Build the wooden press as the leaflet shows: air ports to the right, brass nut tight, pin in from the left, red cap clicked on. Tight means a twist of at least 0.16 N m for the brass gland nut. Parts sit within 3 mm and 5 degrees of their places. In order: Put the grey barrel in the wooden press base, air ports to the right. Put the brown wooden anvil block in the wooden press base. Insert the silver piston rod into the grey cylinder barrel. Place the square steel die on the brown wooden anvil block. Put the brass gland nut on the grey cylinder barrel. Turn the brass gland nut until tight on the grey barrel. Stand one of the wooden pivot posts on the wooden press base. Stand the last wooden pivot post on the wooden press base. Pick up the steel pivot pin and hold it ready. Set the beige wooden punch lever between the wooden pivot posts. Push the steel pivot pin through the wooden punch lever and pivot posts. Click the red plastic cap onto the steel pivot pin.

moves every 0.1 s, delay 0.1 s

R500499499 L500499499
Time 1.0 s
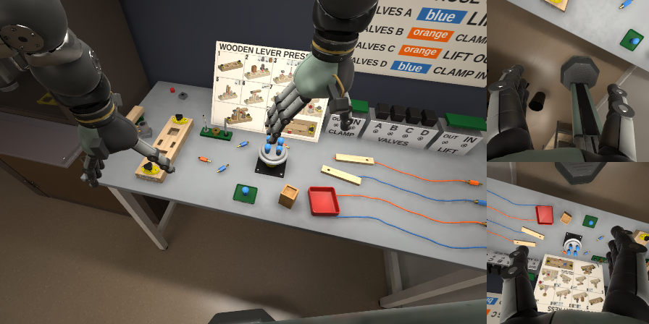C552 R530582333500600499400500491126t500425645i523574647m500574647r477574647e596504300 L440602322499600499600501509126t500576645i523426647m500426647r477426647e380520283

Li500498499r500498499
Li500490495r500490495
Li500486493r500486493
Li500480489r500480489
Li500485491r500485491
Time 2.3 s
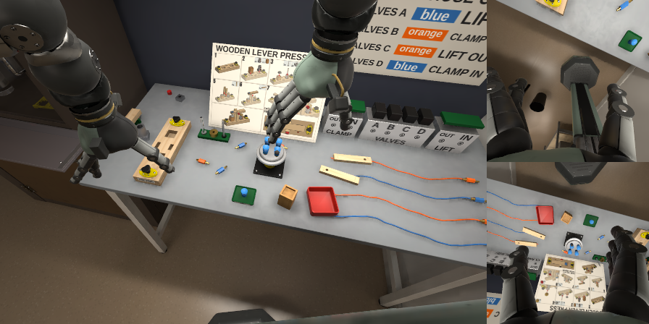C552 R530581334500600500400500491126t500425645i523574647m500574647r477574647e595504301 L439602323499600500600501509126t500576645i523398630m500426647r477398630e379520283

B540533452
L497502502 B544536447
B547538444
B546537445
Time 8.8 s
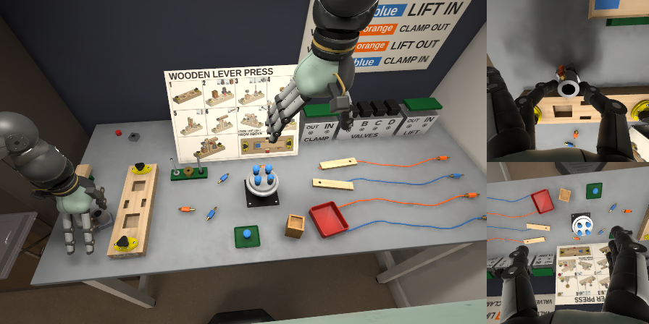C552 R531581333500600499400500491126t500425645i523574647m500574647r477574647e596504299 L399653320499600499503501600030t500525645i523399630m500478647r477401632e362546267

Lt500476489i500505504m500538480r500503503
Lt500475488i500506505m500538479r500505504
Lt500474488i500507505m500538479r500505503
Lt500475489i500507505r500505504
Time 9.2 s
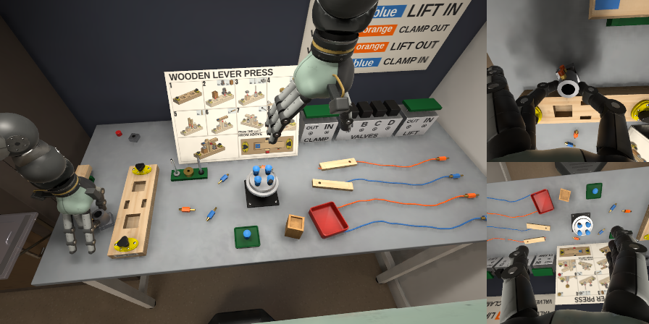C552 R531582333500600499400500491126t500425645i523574647m500574647r477574647e596504300 L399653320499600500503501600024t500522644i523405635m500480646r477406636e362546267

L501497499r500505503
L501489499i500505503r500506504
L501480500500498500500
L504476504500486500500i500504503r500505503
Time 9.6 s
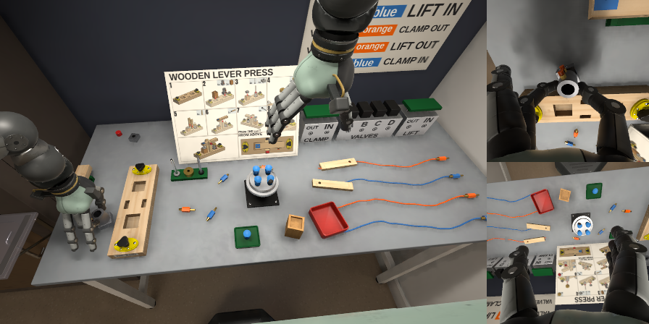C552 R531582333500600499400500491126t500425645i523574647m500574647r477574647e596504300 L399651320499600500503500600024t500522644i523411640m500480646r477411640e362546266

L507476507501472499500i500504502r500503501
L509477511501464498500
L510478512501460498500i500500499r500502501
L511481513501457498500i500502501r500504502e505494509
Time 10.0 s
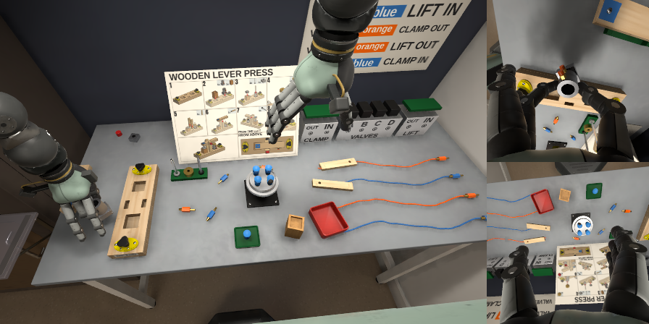C552 R531582333500600499400500491126t500425645i523574647m500574647r477574647e596504300 L401642323501600501468499595024t500522644i523416643m500480646r477417643e362543266

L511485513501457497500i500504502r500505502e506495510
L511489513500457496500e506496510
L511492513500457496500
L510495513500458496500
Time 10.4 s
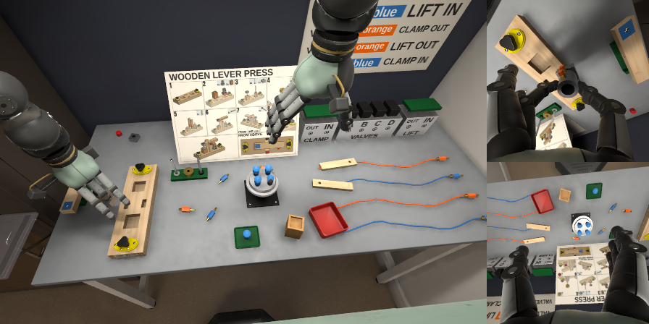C552 R530582333500600499400500491126t500425645i523574647m500574647r477574647e596504300 L405635330503600504417501556024t500522644i523419644m500480646r477421645e363541270

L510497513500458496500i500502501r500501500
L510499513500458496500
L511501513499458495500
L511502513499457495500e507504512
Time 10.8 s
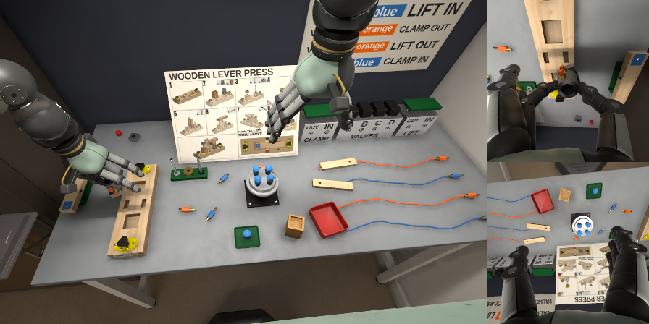C552 R531581333500600499400500491126t500425645i523574647m500574647r477574647e596504299 L409634336505600506400505495024t500522644i523421645m500480646r477423645e366543273

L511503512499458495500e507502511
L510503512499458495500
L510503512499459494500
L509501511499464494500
